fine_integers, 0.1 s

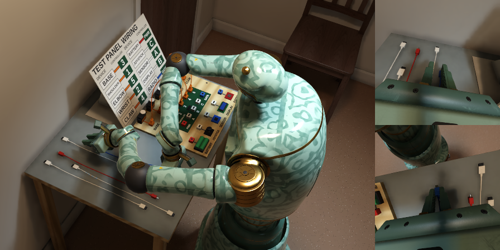R 319 48 50, -23 4 -97, 17 99 0, 12. L 689 -11 62, 81 -16 -56, -21 -98 -3, 20. Base. Camera 193 972 1433, 8 -65 -76, -97 -23 9
31939,4818,4992,-2488,-28978,-354,1185,68910,-1135,6187,26926,-3106,14286,1987,0,0,0

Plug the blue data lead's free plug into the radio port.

31829,4797,5260,-2524,-29522,-365,0,68715,-3051,4114,26902,-3112,14309,1987,4,4,0
